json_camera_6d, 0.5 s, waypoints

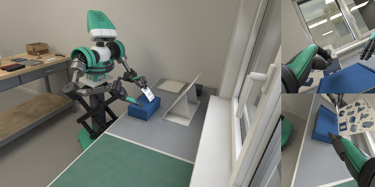R -86 117 1137, -9 92 39, 74 -20 64, 28, tips 55 104 75, 26 140 101, 5 153 102, -18 145 97, -40 123 85. L 26 -41 1303, 50 80 -32, -55 58 60, 0, tips 15 -43 124, 23 -53 125, 6 -54 124, -10 -43 56, -22 -41 51. Base. Camera 710, 3 -90 -44
{"right": {"position": [-0.086, 0.117, 1.137], "rotation": [-0.662, -0.346, 0.665, 0.744, -0.196, 0.639], "gripper": 0.028, "thumb": [0.055, 0.104, 0.075], "index": [0.026, 0.140, 0.101], "middle": [0.005, 0.153, 0.102], "ring": [-0.018, 0.145, 0.097], "little": [-0.040, 0.123, 0.085]}, "left": {"position": [0.026, -0.041, 1.303], "rotation": [-0.667, 0.122, -0.735, -0.551, 0.583, 0.597], "gripper": 0.000, "thumb": [0.015, -0.043, 0.124], "index": [0.023, -0.053, 0.125], "middle": [0.006, -0.054, 0.124], "ring": [-0.010, -0.043, 0.056], "little": [-0.022, -0.041, 0.051]}, "base": [0.000, 0.000, 0.000]}

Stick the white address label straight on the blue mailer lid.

{"right": {"position": [-0.085, 0.116, 1.137], "rotation": [-0.662, -0.345, 0.665, 0.744, -0.196, 0.639], "gripper": 0.028, "thumb": [0.055, 0.104, 0.074], "index": [0.027, 0.143, 0.097], "middle": [0.005, 0.153, 0.102], "ring": [-0.018, 0.144, 0.097], "little": [-0.040, 0.123, 0.085]}, "left": {"position": [0.009, 0.009, 1.308], "rotation": [-0.669, 0.120, -0.734, -0.551, 0.582, 0.598], "gripper": 0.000, "thumb": [0.017, -0.058, 0.118], "index": [0.021, -0.044, 0.122], "middle": [0.006, -0.047, 0.121], "ring": [-0.010, -0.043, 0.056], "little": [-0.021, -0.041, 0.052]}, "base": [0.000, 0.000, 0.000]}
